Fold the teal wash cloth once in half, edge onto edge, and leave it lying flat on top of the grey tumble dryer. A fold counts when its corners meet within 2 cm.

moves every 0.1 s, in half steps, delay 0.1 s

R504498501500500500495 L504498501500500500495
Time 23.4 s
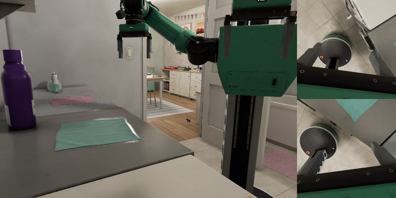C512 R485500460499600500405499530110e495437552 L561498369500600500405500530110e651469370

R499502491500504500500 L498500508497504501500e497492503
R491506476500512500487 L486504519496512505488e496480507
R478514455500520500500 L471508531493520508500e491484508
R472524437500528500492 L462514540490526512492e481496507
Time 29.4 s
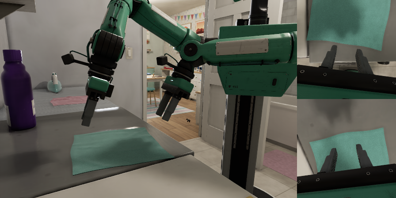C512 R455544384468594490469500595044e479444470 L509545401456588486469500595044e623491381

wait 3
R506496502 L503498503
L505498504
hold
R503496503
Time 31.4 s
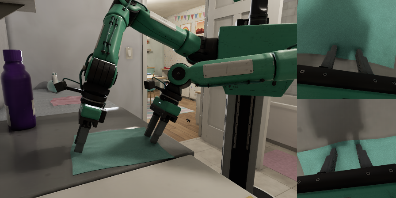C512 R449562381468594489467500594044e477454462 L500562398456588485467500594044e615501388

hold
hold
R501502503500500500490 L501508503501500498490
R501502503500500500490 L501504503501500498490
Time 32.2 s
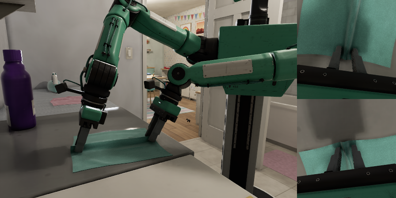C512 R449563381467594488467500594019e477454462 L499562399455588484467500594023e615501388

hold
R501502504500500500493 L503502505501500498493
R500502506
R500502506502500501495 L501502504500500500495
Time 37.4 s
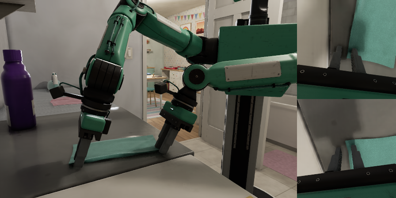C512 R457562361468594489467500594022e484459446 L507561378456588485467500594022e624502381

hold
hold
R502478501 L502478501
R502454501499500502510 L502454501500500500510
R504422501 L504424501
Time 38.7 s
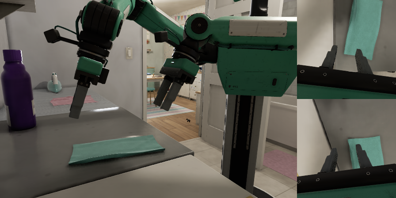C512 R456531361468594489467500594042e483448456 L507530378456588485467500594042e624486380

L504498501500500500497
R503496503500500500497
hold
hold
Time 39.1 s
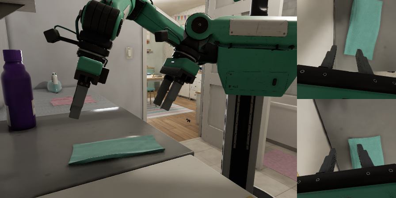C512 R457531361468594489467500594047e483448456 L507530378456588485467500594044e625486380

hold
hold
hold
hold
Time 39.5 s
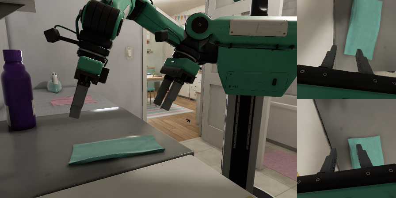C512 R457531361468594489467500594044e483448456 L507530378456588485467500594044e625486380

hold
hold
hold
hold
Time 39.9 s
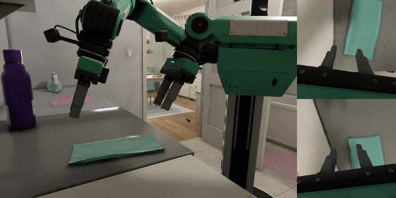C512 R457531361468594489467500594044e483448456 L507530378456588485467500594044e625486380

done
